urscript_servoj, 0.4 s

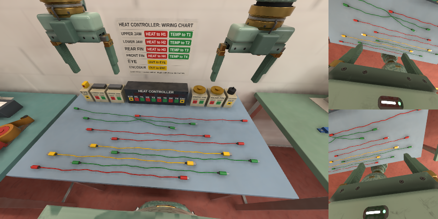R joints 132 39 -102 100 -101 119 -161, 439 -183 367, 0 0 -100, 0 -100 0, 110. L joints 141 43 -110 101 163 -118 94, 432 221 384, 0 0 -100, 0 -100 0, 110. Torso joints 350. Base. Camera 142 5 536, 68 4 -73, 6 -100 0
servoj([2.3110, 0.6838, -1.7759, 1.7505, -1.7659, 2.0799, -2.8018]) # right
rq_move(0) # right
servoj([2.4630, 0.7533, -1.9246, 1.7579, 2.8448, -2.0659, 1.6328]) # left
rq_move(0) # left
set_torso([0.350])
set_base([0.000, 0.000, 0.0000])

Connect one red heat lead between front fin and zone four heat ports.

servoj([2.4633, 0.7542, -1.9246, 1.7588, 2.8448, -2.0659, 1.6328]) # left
set_base([0.027, 0.002, -0.0027])
